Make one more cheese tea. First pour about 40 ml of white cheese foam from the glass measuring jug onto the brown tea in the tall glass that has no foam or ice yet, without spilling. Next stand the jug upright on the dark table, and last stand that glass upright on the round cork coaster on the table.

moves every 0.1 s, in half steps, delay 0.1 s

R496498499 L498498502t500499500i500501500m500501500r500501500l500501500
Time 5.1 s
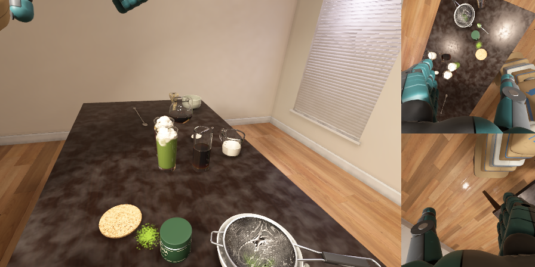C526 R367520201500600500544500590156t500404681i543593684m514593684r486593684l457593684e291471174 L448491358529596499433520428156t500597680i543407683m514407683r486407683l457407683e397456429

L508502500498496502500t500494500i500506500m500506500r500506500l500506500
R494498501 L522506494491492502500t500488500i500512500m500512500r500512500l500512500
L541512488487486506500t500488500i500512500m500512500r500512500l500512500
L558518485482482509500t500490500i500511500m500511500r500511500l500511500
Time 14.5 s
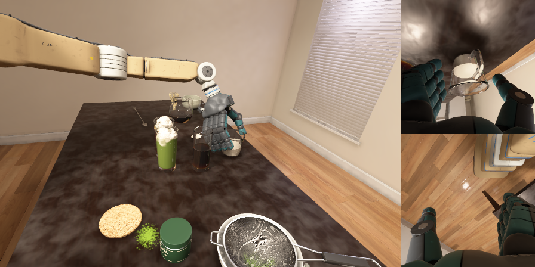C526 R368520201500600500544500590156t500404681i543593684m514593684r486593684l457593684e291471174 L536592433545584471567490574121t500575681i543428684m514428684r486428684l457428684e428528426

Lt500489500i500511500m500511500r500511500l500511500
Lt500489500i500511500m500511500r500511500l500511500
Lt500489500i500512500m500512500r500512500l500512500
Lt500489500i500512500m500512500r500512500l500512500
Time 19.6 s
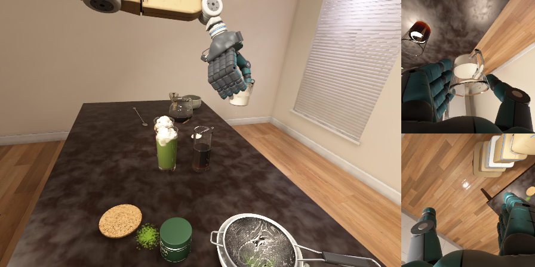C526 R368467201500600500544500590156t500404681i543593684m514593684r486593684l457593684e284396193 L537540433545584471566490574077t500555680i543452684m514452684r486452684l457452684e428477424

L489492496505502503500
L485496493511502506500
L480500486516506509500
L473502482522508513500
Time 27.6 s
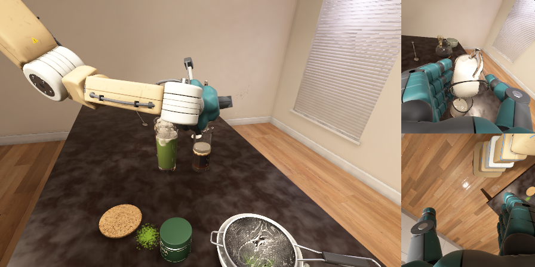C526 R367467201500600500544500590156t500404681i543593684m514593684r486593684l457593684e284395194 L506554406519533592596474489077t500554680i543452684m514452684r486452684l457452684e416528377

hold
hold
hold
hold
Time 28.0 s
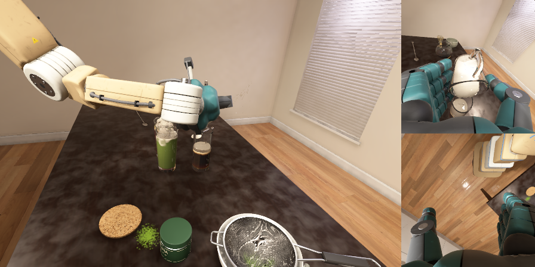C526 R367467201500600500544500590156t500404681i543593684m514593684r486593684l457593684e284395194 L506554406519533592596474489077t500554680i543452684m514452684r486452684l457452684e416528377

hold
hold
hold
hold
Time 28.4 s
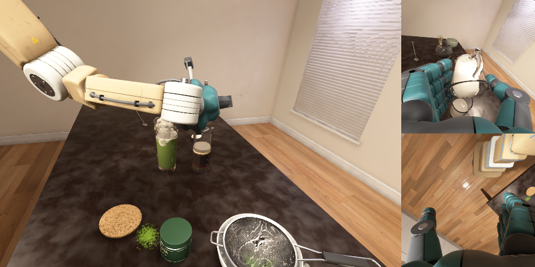C526 R367467201500600500544500590156t500404681i543593684m514593684r486593684l457593684e284395194 L506554406519533593596474489077t500554680i543452684m514452684r486452684l457452684e416528377

hold
hold
L498496498506500499500
L499496496508500500500
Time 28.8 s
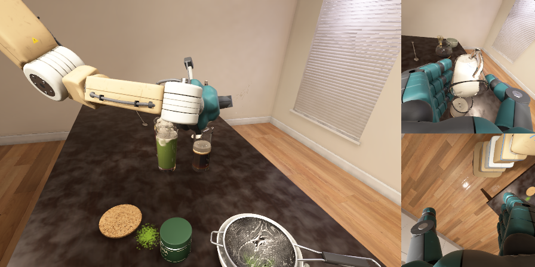C526 R367467201500600500544500590156t500404681i543593684m514593684r486593684l457593684e284395194 L506554406519532593596474489077t500554680i543452684m514452684r486452684l457452684e416528377

hold
hold
hold
hold
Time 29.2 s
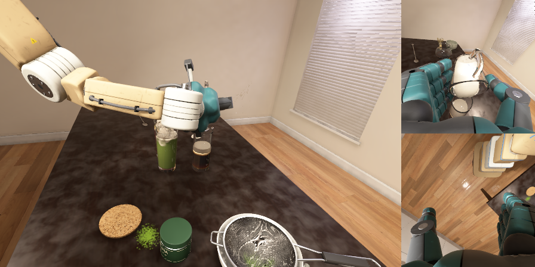C526 R367467201500600500544500590156t500404681i543593684m514593684r486593684l457593684e284395194 L506554406519529594596475488077t500554680i543452684m514452684r486452684l457452684e417528376

hold
L496494501502500500500
hold
L498496500
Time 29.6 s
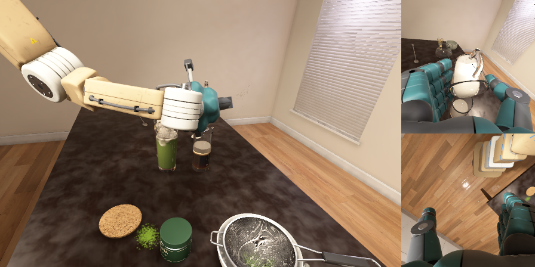C526 R367467201500600500544500590156t500404681i543593684m514593684r486593684l457593684e284395194 L506554406519529594596475488077t500554680i543452684m514452684r486452684l457452684e416528376

hold
hold
hold
hold
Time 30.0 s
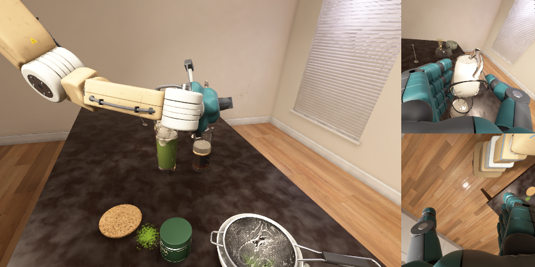C526 R367467201500600500544500590156t500404681i543593684m514593684r486593684l457593684e284395194 L506554406519529594596475488077t500554680i543452684m514452684r486452684l457452684e417528376

hold
L496492507486500499500
L495490513472500498500
L497490516466500497500
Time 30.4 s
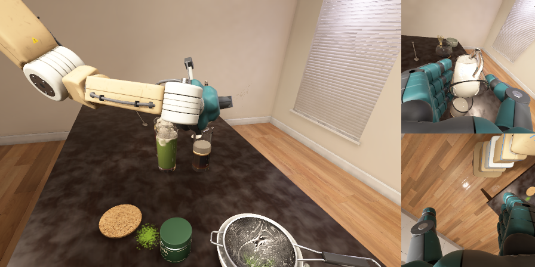C526 R367467201500600500544500590156t500404681i543593684m514593684r486593684l457593684e284395194 L506553407520535591596474490077t500554680i543452684m514452684r486452684l457452684e416528377

L497494514466500497500
L498492512468500498500
L496494509469500500500
L499494506475500501500
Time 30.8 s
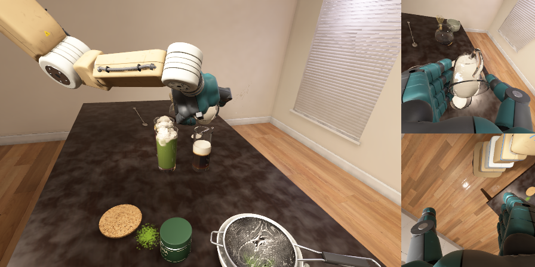C526 R367467201500600500544500590156t500404681i543593684m514593684r486593684l457593684e284395193 L505554409520557580596471497077t500554680i543452684m514452684r486452684l457452684e417523390

L499494504480500500500
L497496504484500499500
L495494503490500500500
hold
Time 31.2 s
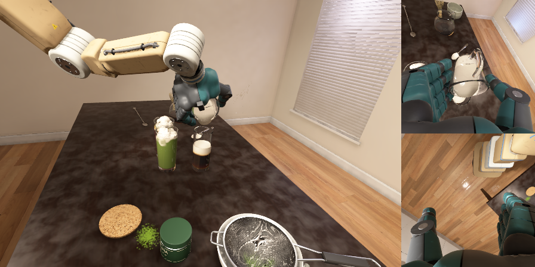C526 R367467201500600500544500590156t500404681i543593684m514593684r486593684l457593684e284395194 L506554410520568571596470501077t500554680i543452684m514452684r486452684l457452684e418518398

L496494499498500500500
hold
hold
hold
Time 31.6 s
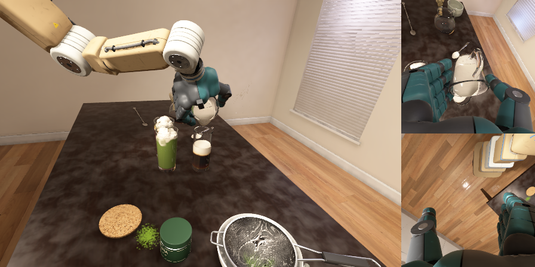C526 R367467201500600500544500590156t500404681i543593684m514593684r486593684l457593684e284395194 L505554410520569569596471501077t500554680i543452684m514452684r486452684l457452684e418517400

hold
hold
hold
hold
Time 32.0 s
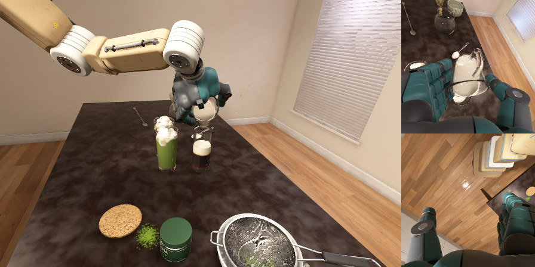C526 R367467201500600500544500590156t500404681i543593684m514593684r486593684l457593684e284395194 L505554410520569569596471501077t500554680i543452684m514452684r486452684l457452684e418517400

hold
hold
hold
hold
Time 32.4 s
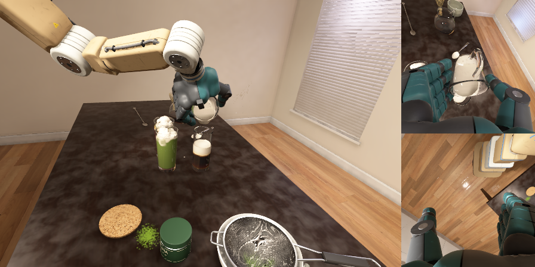C526 R367467201500600500544500590156t500404681i543593684m514593684r486593684l457593684e284395194 L506554410520569569596471501077t500554680i543452684m514452684r486452684l457452684e418517400

hold
hold
hold
hold
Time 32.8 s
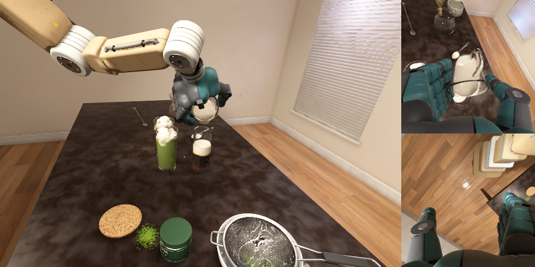C526 R367467201500600500544500590156t500404681i543593684m514593684r486593684l457593684e284395194 L506554410520569569596471501077t500554680i543452684m514452684r486452684l457452684e418517400

hold
hold
hold
hold
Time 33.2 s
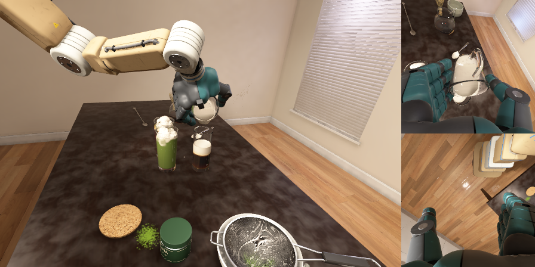C526 R367467201500600500544500590156t500404681i543593684m514593684r486593684l457593684e284395194 L506554410520569569596471501077t500554680i543452684m514452684r486452684l457452684e418517400

L498494502494500499500
L497496504486500499500
L499496506476498497500
L498498508470498498500
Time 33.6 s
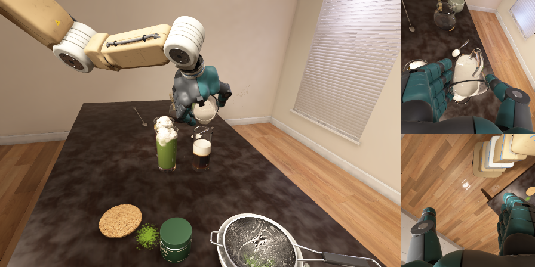C526 R367467201500600500544500590156t500404681i543593684m514593684r486593684l457593684e284395194 L506554411520574564595470504077t500554680i543452684m514452684r486452684l457452684e418515403

L496498509465498499500
L496498509462500499500
L496496511460500496500
L495496513462498497500
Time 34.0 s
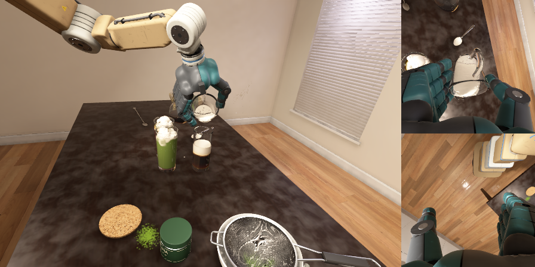C526 R367467201500600500544500590156t500404681i543593684m514593684r486593684l457593684e284395193 L506556412521588543595471513077t500554680i543452684m514452684r486452684l457452684e417504417

L496496530464496499500
L497494546464490499500
L506492562466482497500
L515494570471474494500
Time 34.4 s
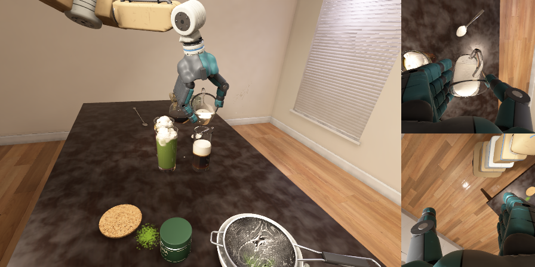C526 R367467201500600500544500590156t500404681i543593684m514593684r486593684l457593684e284395193 L506556419520596519593475526077t500554680i543452684m514452684r486452684l457452684e414488430

L526496562475472493500
L537500550479470494500
L546506536481468492500
L546514525481468492500
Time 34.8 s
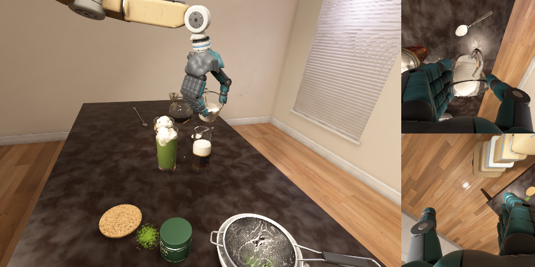C526 R367467201500600500544500590156t500404681i543593684m514593684r486593684l457593684e284395193 L513557432521598505584479550077t500554680i543452684m514452684r486452684l457452684e416482431

L539526520482468490500
L530536514482468488500
L518546512482468486500
L511550508485470485500
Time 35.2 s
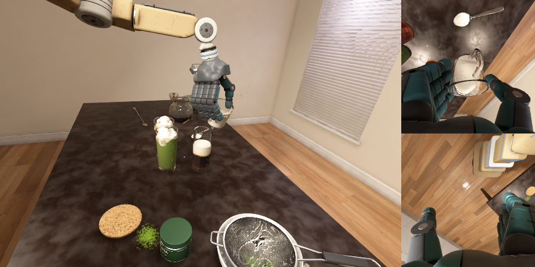C526 R368467201500600500544500590156t500404681i543593684m514593684r486593684l457593684e284396193 L522565436527596496568484572077t500554680i543452684m514452684r486452684l457452684e422487424

L505554507485470485500
L501558504483470482500
L498558502485472483500
L494558501487476485500
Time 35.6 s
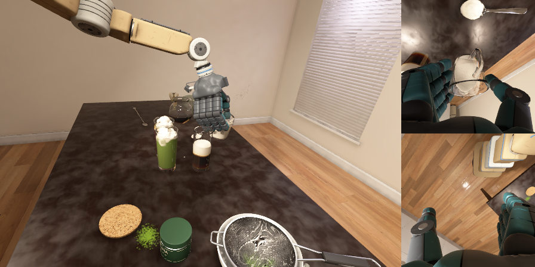C526 R367467201500600500544500590156t500404681i543593684m514593684r486593684l457593684e284396193 L524578437539591491548487587077t500554680i543452684m514452684r486452684l457452684e421493422

L492554500490484488500
L494548499496490491500
L496534497
L496518497
